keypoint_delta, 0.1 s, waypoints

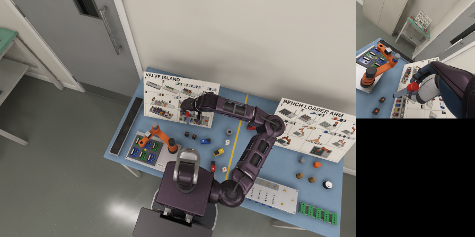R 12 955 453, 1 100 -1, -85 2 52, 17, tips 12 22 104, 20 51 105, 5 52 105, -8 35 47, -18 35 43. Base. Camera 2076, -3 91 41, 100 3 0

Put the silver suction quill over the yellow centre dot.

R500500500488499507512499493t500510497i499496498m500494498r500500500l500500500 B417583498
